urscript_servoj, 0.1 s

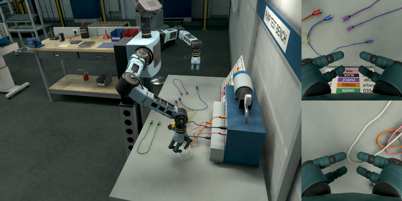R joints 68 91 -102 101 84 -57 -43, 341 -486 43, -1 0 -100, 57 82 0, 20, tips 19 -18 109, 19 18 109, -19 18 109, -19 -18 109. L joints 75 73 -84 134 81 -87 -30, 351 237 185, 0 0 -100, 1 100 0, 29, tips 19 23 109, 19 -23 110, -19 -23 110, -19 23 110. Torso joints 812. Base. Camera 482 -1443 917, -25 83 -50, 97 25 -6
servoj([1.1799, 1.5833, -1.7786, 1.7560, 1.4582, -0.9929, -0.7543]) # right
rq_move(210) # right
set_thumb([0.019, -0.018, 0.109]) # right
set_index([0.019, 0.018, 0.109]) # right
set_middle([-0.019, 0.018, 0.109]) # right
set_ring([-0.019, -0.018, 0.109]) # right
servoj([1.3095, 1.2686, -1.4629, 2.3311, 1.4140, -1.5180, -0.5182]) # left
rq_move(188) # left
set_thumb([0.019, 0.023, 0.109]) # left
set_index([0.019, -0.023, 0.110]) # left
set_middle([-0.019, -0.023, 0.110]) # left
set_ring([-0.019, 0.023, 0.110]) # left
set_torso([0.812])
set_base([0.000, 0.000, 0.0000])

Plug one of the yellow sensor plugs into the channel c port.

servoj([1.1436, 1.6001, -1.7891, 1.8463, 1.3968, -0.9564, -0.2866]) # right
rq_move(225) # right
set_thumb([0.019, -0.014, 0.107]) # right
set_index([0.019, 0.012, 0.106]) # right
set_middle([-0.019, 0.012, 0.106]) # right
set_ring([-0.019, -0.012, 0.106]) # right
set_base([0.000, 0.000, -0.0002])
